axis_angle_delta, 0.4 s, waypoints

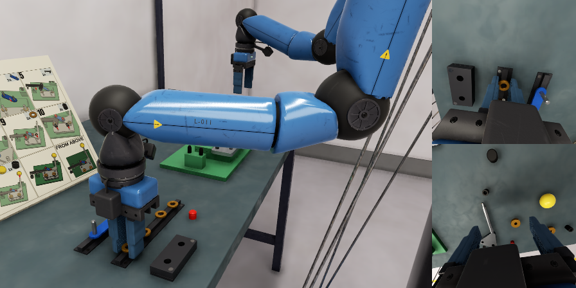R 508 -400 121, 0 0 -100, 0 -100 0, 94. L 409 372 19, 0 0 -100, 100 0 0, 21. Base. Camera 99 723 379, 38 -85 -37, -91 -42 3

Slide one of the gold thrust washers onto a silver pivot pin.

left position: 0.2 -0.7 4.3; rotation: 0.01 -0.02 -1.00 2.8; gripper: 1.9
base: 0.0 0.0 0.0
